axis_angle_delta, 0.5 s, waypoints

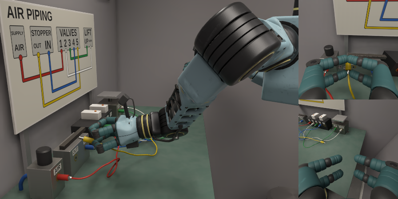R 570 -190 173, 49 66 -57, 80 -59 0, 22, tips 19 -19 109, 19 19 109, -19 19 109, -19 -19 109. L 404 510 119, 79 57 -20, 59 -81 0, 0, tips 19 4 109, 19 -6 110, -19 -10 110, -19 10 110. Base. Camera -128 888 380, 63 -73 -25, -76 -65 0

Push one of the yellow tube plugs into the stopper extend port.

right position: 0.1 0.0 0.0; gripper: 2.2; thumb: 0.0 0.0 0.0; index: 0.0 0.0 0.0; middle: 0.0 0.0 0.0; ring: 0.0 -0.1 0.0
left position: 0.8 -1.0 -6.1; rotation: -0.50 0.77 -0.39 12.9; thumb: 0.0 -0.9 -0.8; index: 0.0 1.4 -1.2; middle: 0.0 1.3 -1.1; ring: 0.0 -1.4 -1.1
base: 0.0 0.0 0.0
